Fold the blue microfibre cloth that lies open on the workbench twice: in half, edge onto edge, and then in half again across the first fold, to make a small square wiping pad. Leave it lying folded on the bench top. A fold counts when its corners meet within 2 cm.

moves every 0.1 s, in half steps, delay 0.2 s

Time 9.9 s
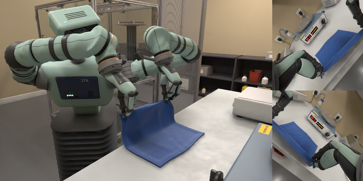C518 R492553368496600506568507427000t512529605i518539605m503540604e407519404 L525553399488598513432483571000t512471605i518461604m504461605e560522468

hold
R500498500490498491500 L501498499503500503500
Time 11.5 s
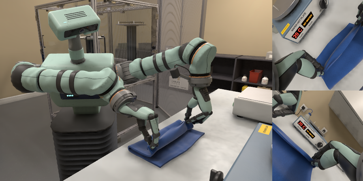C518 R510567349530591471564458435000t513530605i519540605m504540605e411537401 L540567381465586536440449562000t512470605i518462604m504461605e555521455

hold
hold
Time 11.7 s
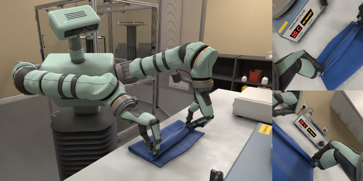C518 R511569349530591470563458435000t513530605i519540605m504540605e412538402 L541569381465586536440449562000t512470605i518462604m504461605e555521454

R494496503499500499500
hold
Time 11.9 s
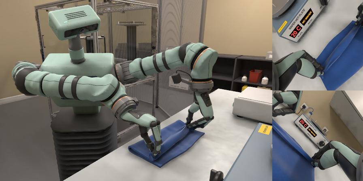C518 R511569349530591470563458435000t513530605i519540605m504540605e412538402 L541569381465586536439450562000t512470605i518462604m504461605e555521455

hold
hold
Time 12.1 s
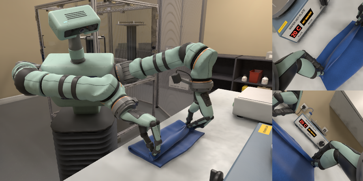C518 R511569349530590470563457435000t513530605i519540605m504540605e412538402 L541569381465586536439450562000t512470605i518462604m504461605e555521455

hold
hold
R496496504 L497494503
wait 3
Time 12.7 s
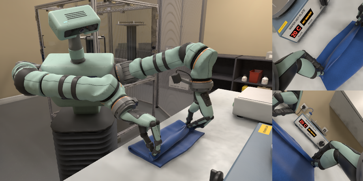C518 R511569349530590470563457435000t513530605i519540605m504540605e412538401 L541569381465586536439450562000t512470605i518462604m504461605e555521455

Rt504532484i496480489m500491495 Lt505466483i497518489m501509494
Rt502518493i498495497m499501498 Lt503481492i499504497m500499498
Rt500499498i500510500m499512500 Lt501501499i500488502m500487500
Rt500492500i500516501m500516501 Lt501508499i500483501m500483501
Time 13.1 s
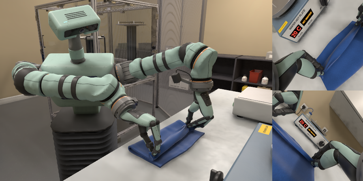C518 R511569349530590470563457435000t513530605i518540605m504540605e412538401 L541569381465586536439450562000t511470605i518461604m503461605e555521455

Rt501490500i500517500m500515501 Lt501512500i499483500m501485500
Ri499511500 Lt500509500i499490499m500492500
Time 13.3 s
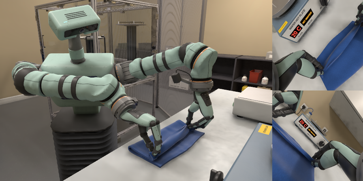C518 R511569349530590470563457435003t512530604i518545605m503547604e412538401 L541569381465586536439450562002t512468604i518455605m503453605e555521455

Rt500497501i500503500m500503500 Li500497500m500498500
Ri500499500m500499500
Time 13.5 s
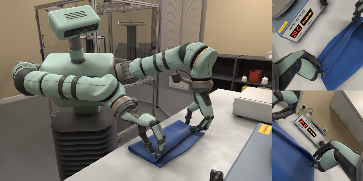C518 R511569349530590470563457435020t513523604i518556606m503556605e412538401 L541569381465586536439450562020t513477604i518444605m504444605e555521455

Rt500501500m500499500
Lt500500501i500501500
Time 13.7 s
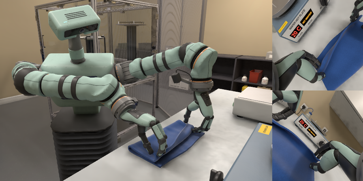C518 R511569349530590470563457435024t513521605i518558605m503558605e412538401 L541569381465586536439450562023t513478604i518442605m503443605e555521455

hold
hold
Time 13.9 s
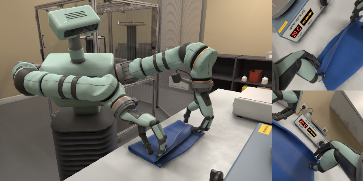C518 R511569349530590470563457435022t513522605i518557605m503557605e412538401 L541569381465586536439450562023t512479604i518443605m503443605e555521455

hold
R493474505t500494500i500505500m500505500 L505480494t500505500i500495500m500494500
R492450506 L515460486497500497500i500494500
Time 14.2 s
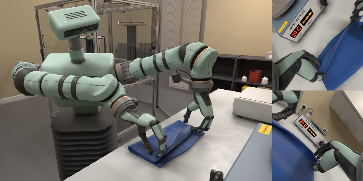C518 R511569349530590470563457435022t513522604i518557605m503557605e412538401 L541569381465586536439450562023t512478605i518443605m503443605e555521455

R488436511 L508444491490502491500i500495500
R481432515501500501500m500502500 L500438500484502482500
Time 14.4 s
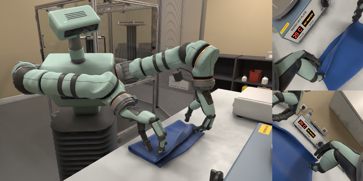C518 R510564349530590470563457435029t513518604i518560605m503560605e411535401 L543565379465587535439451562030t512482605i518440605m503439605e554521453

R465434517504500504500e475468491 L497454506478510483500
R450442517505500507500 L498476509477518487500
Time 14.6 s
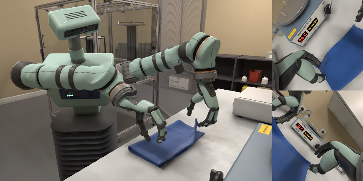C518 R509557350530591470563458435032t513517604i518562605m503562605e409531401 L543559379471591530437458566033t512483605i518438605m503438605e554519455

R438454515509500511500 L499488507482526490500
R431460511513500512500 L500490506487532491500
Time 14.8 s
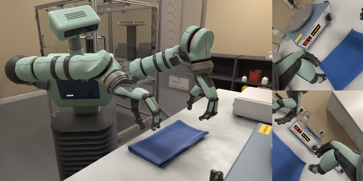C518 R504551352527592471564460434033t513517604i518562605m503562605e404527400 L544557379477595523440468573034t512483605i518438605m503437605e556521459

R427468509515500513500 L499494507490534493500
R424474510515500516500 L498494509491536495500
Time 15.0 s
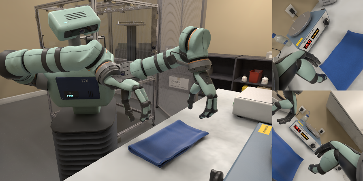C518 R496547354524594476566466433033t513516604i518562605m503562605e398522398 L544556379483596520448474581034t512483605i518438605m503437605e558522461

R424480510515500516500 L499494507493536496500
R423484508515500516500 L499496507494536495500
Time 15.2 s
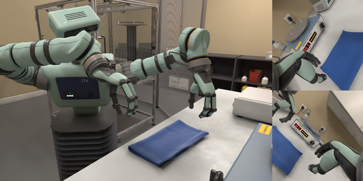C518 R488545355518596481567474431033t513516604i518562605m503562605e392519398 L544556380488597519460478589034t512483605i518438605m503437605e559523464

R422488505516500518500 L499496507493536493500
R422490505516500518500 L498496509491536495500
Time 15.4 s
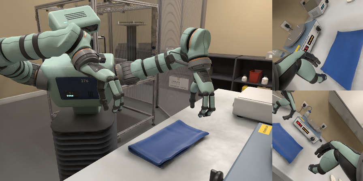C518 R480543356513598486569481430033t513516604i518562605m503562605e386516397 L544556381492598518472481594034t512483605i518438605m503437605e559523466

R422492505516500518500 L498496509490534496500
R428494505515500516500 L498496509489534498500
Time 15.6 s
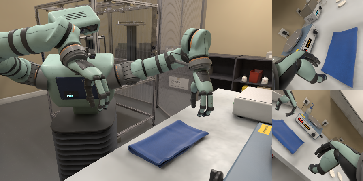C518 R472542357507599492569489429033t513516604i518562605m503562605e381514398 L545556381497599515485484598034t512483605i518438605m503437605e560524468

R453496504509500511500 L496498510489536498500
L496500510489536501500
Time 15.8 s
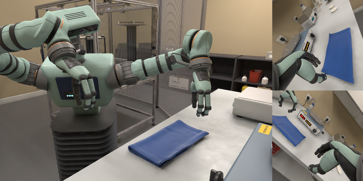C518 R464542358502600498570497429033t513516604i518562605m503562605e377512398 L545556382500599511498489599034t512483605i518438605m503437605e561526470

L498502509489534501500
L499504507487534502500
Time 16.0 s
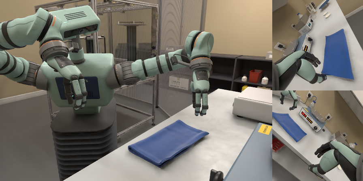C518 R461542358500600499570500428033t513516604i518562605m503562605e376512398 L544556382501600507512493599034t512483605i518438605m503437605e562527473

L498506509489534503500
L499506510489534503500
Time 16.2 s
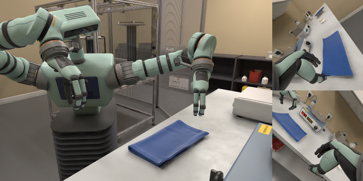C518 R462542358500600500570500428033t513516604i518562605m503562605e376512398 L545557383501600502525498597034t512483605i518438605m503437605e563528475

L499508510488534505500e500500508
L498510509489536506500
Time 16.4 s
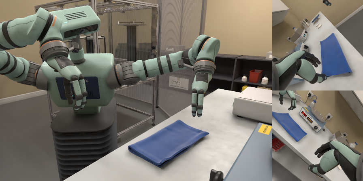C518 R462542358500600500570500428033t513516604i518562605m503562605e376512398 L545558383499600498537502593034t512483605i518438605m503437605e563530477

L498512509490536508500
L498512509490534508500
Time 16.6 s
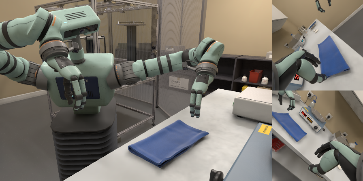C518 R462542358500600500570500428033t513516604i518562605m503562605e376512398 L545560384496600494549507587034t512483605i518438605m503437605e563530478

L499514510489534506500
L499512510489532506500
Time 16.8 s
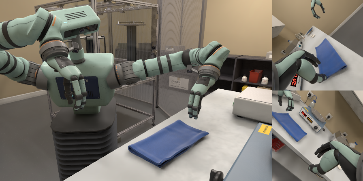C518 R462542358500600500570500428033t513516604i518562605m503562605e376512398 L544561385492599491560512579034t512483605i518438605m503437605e563530478

L497506506493520505500
hold
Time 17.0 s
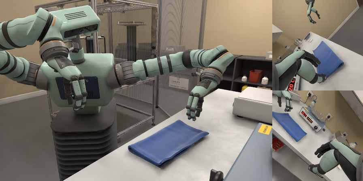C518 R462542358500600500570500428033t513516604i518562605m503562605e376512398 L545563385488599488569517571034t512483605i518438605m503437605e563531478

hold
hold
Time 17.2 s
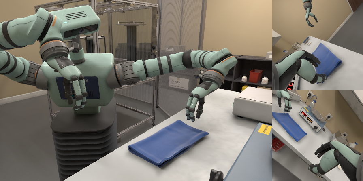C518 R462542358500600500570500428033t513516604i518562605m503562605e376512398 L544564385487598487571518568034t512483605i518438605m503437605e563531478

L493514499501500499500
L490530496
R497498503 L491530498501500499500
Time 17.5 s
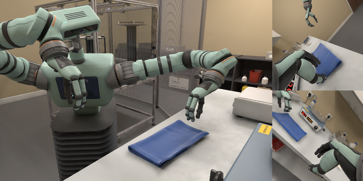C518 R462542358500600500570500428033t513516604i518562605m503562605e376512398 L544564385487598487571518568034t512483605i518438605m503437605e563531477

L494526500
L496520502
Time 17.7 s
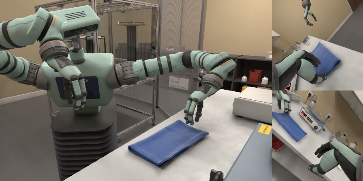C518 R462542358500600500570500428033t513516604i518562605m503562605e376512398 L543568385488599488571517568034t512483605i518438605m503437605e563531477

L497514503
L497506503
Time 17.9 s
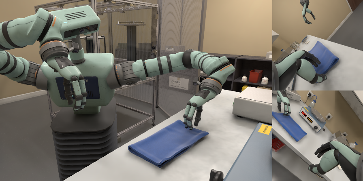C518 R462542358500600500570500428033t513516604i518562605m503562605e376512398 L543571385488599489571517569034t512483605i518438605m503437605e563531477

hold
L499504501
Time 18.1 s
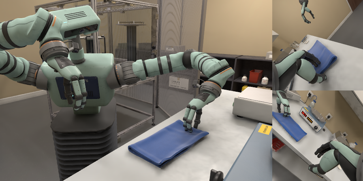C518 R461542358500600499570500428033t513516604i518562605m503562605e376512398 L543572385488599488571517568033t512483604i518438605m503437605e563531477

Lt502501500
Lt501496500i500503500m500503500
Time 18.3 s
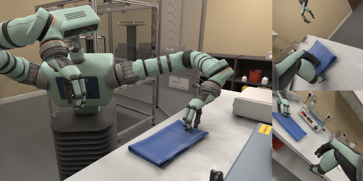C518 R461542358500600500570500428033t513516604i518562605m503562605e376512398 L543572385488599489571516569033t512483604i518437605m503437605e563531477

Lt501495500i500506500m500505500
Lm500505500
Li500506500m500505500
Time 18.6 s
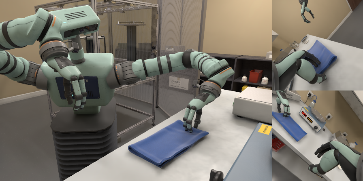C518 R461542358500600500570500428033t513516604i518562605m503562605e376512398 L543572385488599489571516569030t512482604i518440606m503440605e563531477

Lt501495500i500506500m500505500
Li500506500m500505500
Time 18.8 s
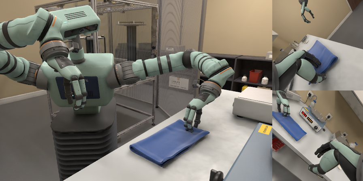C518 R462542358500600499570500428033t513516604i518562605m503562605e376512398 L543572385488599489571516569026t512481604i518443606m503442605e563531477

Lt501495500i500507500m500505500
Lt500495500i500507500m500505500
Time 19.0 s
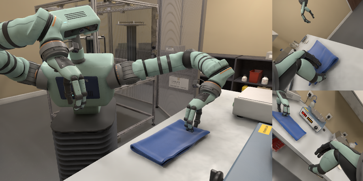C518 R461542358500600500570500428033t513516604i518562605m503562605e376512398 L543572385488599489571516569022t512480605i518446606m503445605e563531477

Lt500494500i500507500m500505500
Lt500494500i500508499m500506500
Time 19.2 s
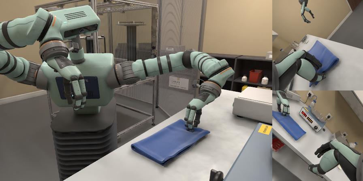C518 R461542358500600500570500428033t513516604i518562605m503562605e376512398 L543572385488599489571516569017t512478605i518449606m503448606e563531477

Lt500494500i500509499m500506500
Lt500494500i500509498m500506500
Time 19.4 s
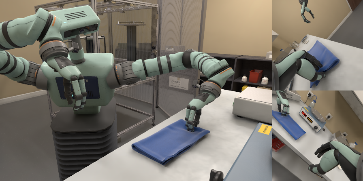C518 R461542358500600500570500428033t513516604i518562605m503562605e376512398 L543572385488599488571517568011t512476605i518452606m503451606e563531477

Lt500493499i500503499m500506499
Lt500492499m500506499
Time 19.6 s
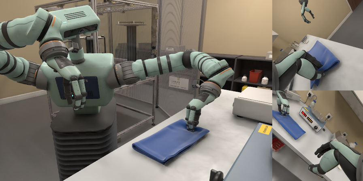C518 R461542358500600500570500428033t513516604i518562605m503562605e376512398 L543572384488599488571517568007t512474605i518455606m503454606e563531477

Lt501489497i499507497m500504498
Lt503476491i498516493m501508496
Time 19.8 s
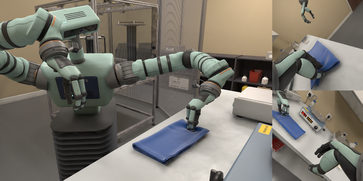C518 R461542358500600500570500428033t513516604i518562605m503562605e376512398 L543572385488599488571517568006t512474606i518456606m503455606e563531477

L500504503t505464483i497523488m501513493
Lt505462480i497525486m501513493
hold
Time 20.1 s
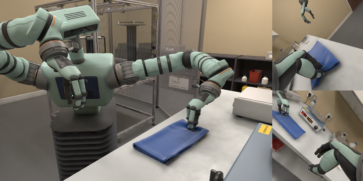C518 R461542358500600500570500428033t513516604i518562605m503562605e376512398 L543572385488599488571517568003t512472605i518458606m504456605e563531477

Lm501513493
hold
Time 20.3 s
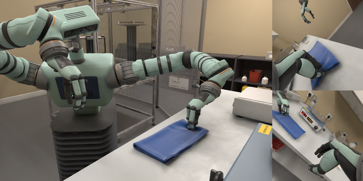C518 R461542358500600499570500428033t513516604i518562605m503562605e376512398 L543572385488599488571517568002t513471605i518458606m502457605e563531477

hold
L496482499506500497500
L493460496508500494500
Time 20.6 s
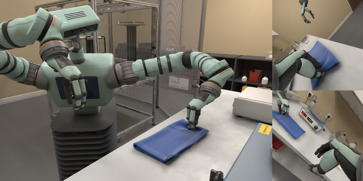C518 R462542358500600500570500428033t513516604i518562605m503562605e376512398 L543572385488599488571517568002t513471605i518457606m503457605e563531477

L488444492508500491500
L482438490511500488500t505463480
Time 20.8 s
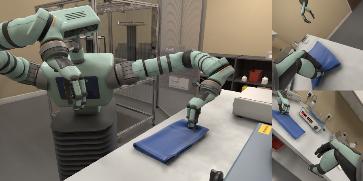C518 R462542358499600500570500428033t513516604i518562605m503562605e376512398 L543569384490599491571513569001t513471605i518458606m504458605e563530475

L476438481514498488500
L472444475516498485500
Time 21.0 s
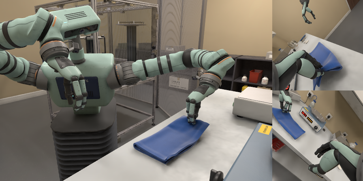C518 R462542358500600500570500428033t513516604i518562605m503562605e376512398 L541563383494600495572508569001t513472605i518458606m504458605e562528472

L467452471518500484500
L463460467519502482500
